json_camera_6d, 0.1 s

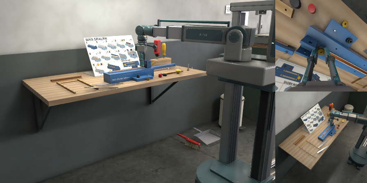R 33 -192 1830, 1 96 27, -36 26 -90, 20. Base. Camera 1227, -1 -96 -27
{"arm": {"position": [0.033, -0.192, 1.830], "rotation": [0.933, 0.087, -0.349, -0.360, 0.260, -0.896], "gripper": 0.020}, "base": [0.000, 0.000, 0.000]}

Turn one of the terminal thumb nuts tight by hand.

{"arm": {"position": [0.034, -0.192, 1.830], "rotation": [0.514, 0.229, -0.827, -0.858, 0.152, -0.491], "gripper": 0.010}, "base": [0.000, 0.000, 0.000]}
